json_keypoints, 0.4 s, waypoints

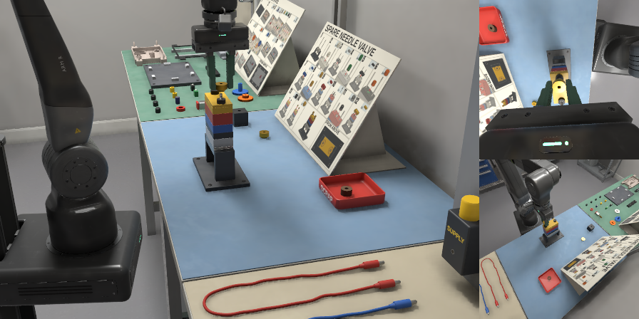R 372 65 228, 0 0 -100, -98 -20 0, 26. Base. Camera 363 -1150 598, 3 91 -41, 100 -4 -1
{"arm": {"points": [372.2, 65.0, 347.7, 394.7, 69.6, 227.6, 349.6, 60.4, 227.7]}, "base": [0.0, 0.0, 0.000]}

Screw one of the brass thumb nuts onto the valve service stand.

{"arm": {"points": [371.0, 65.0, 344.3, 391.2, 69.1, 224.3, 350.8, 60.9, 224.3]}, "base": [-0.1, 0.1, 0.000]}
